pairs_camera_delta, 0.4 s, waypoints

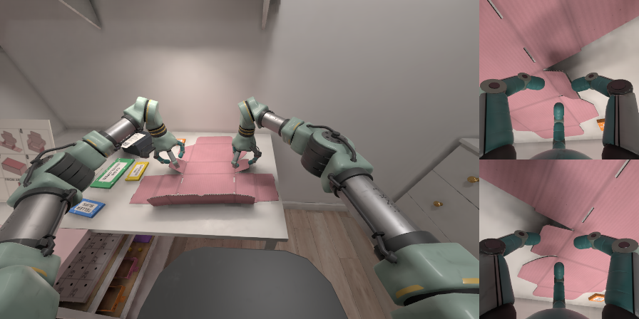R 4 11 702, -13 74 66, -99 -9 -10, 55, tips 0 -40 139, 29 16 133, -29 16 133. L -275 12 695, 14 73 67, -99 12 7, 46, tips 0 29 131, 28 -16 133, -28 -16 133. Base. Camera 519, 0 -75 -66

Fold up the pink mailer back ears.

R: position x=-11 y=+6 z=+0 rotation rx=-0.6 ry=-1.3 rz=+0.8 grip=-15 thumb thumb_x=+0 thumb_y=+18 thumb_z=-5 index index_x=+0 index_y=+0 index_z=+0 middle middle_x=+1 middle_y=+0 middle_z=-1 | L: position x=+10 y=+8 z=+6 rotation rx=-0.5 ry=+1.3 rz=-0.4 grip=-8 thumb thumb_x=+0 thumb_y=-5 thumb_z=+4 index index_x=+0 index_y=+0 index_z=+0 middle middle_x=+0 middle_y=+0 middle_z=+0 | base forward=+0 left=+0 turn_left=+0.0
